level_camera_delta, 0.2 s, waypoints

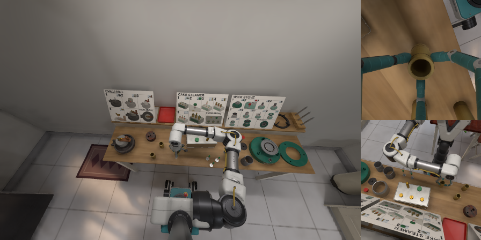R -34 994 310, 0 100 0, -86 0 -51, 35, tips 0 -23 198, 20 12 199, -21 12 199. Base. Camera 1074, 0 84 54, 100 0 0

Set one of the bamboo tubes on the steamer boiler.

R504454502500500500485t500510497i484492494m516491495 B500500500
